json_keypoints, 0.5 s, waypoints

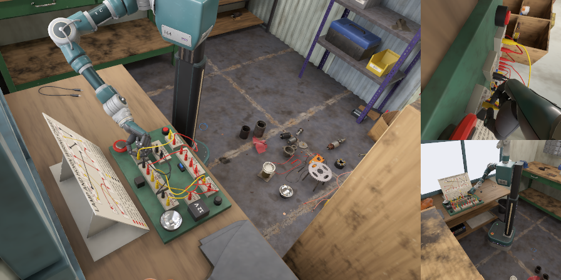R 511 103 838, 79 40 -47, -45 89 0, 1, tips 17 34 106, 19 55 108, 6 45 63, -10 43 56, -22 42 51. Base. Camera 1112 546 1791, -64 -19 -74, -43 89 14
{"arm": {"points": [416.9, 54.5, 894.2, 516.0, 93.7, 838.3, 506.7, 112.0, 838.3], "thumb": [17.5, 34.5, 105.9], "index": [18.8, 54.7, 107.6], "middle": [6.4, 45.3, 62.6], "ring": [-9.9, 43.3, 55.5], "little": [-21.8, 41.6, 51.0]}, "base": [0.0, 0.0, 0.000]}

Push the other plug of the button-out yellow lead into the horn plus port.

{"arm": {"points": [416.9, 54.3, 890.1, 515.8, 93.7, 833.8, 506.7, 111.5, 833.9], "thumb": [19.7, 48.4, 98.0], "index": [22.1, 41.0, 98.1], "middle": [6.4, 44.6, 63.2], "ring": [-10.1, 43.0, 55.6], "little": [-21.2, 41.1, 51.0]}}
